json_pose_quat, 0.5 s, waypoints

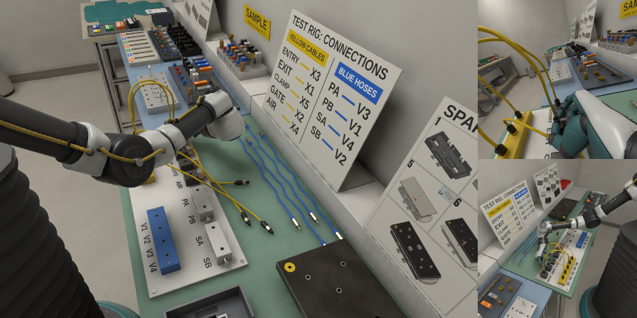R 525 -207 902, -28 74 -62, 92 39 4, 2, tips 19 34 107, 18 58 108, 6 45 62, -10 43 55, -22 42 51. Base. Camera -166 -668 1480, 72 27 -64, 35 -94 0
{"arm": {"position": [0.525, -0.207, 0.902], "rotation": [0.355, -0.489, -0.754, -0.257], "gripper": 0.002, "thumb": [0.019, 0.034, 0.107], "index": [0.018, 0.058, 0.108], "middle": [0.006, 0.045, 0.062], "ring": [-0.010, 0.043, 0.055], "little": [-0.022, 0.042, 0.051]}, "base": [0.000, 0.000, 0.000]}

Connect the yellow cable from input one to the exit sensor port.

{"arm": {"position": [0.521, -0.208, 0.888], "rotation": [0.345, -0.482, -0.759, -0.270], "gripper": 0.000, "thumb": [0.020, 0.057, 0.091], "index": [0.023, 0.037, 0.093], "middle": [0.006, 0.045, 0.063], "ring": [-0.010, 0.044, 0.054]}}
